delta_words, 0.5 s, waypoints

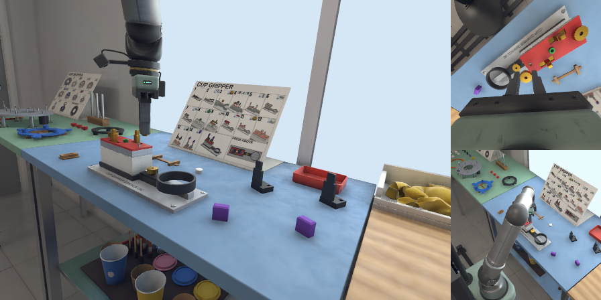R -186 109 575, 0 100 0, -41 0 91, 24. Base. Camera 246, 2 25 97, 100 -8 0

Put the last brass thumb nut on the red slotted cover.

R left 16 down 15 away 6 ccw 10 close 24 B500500500
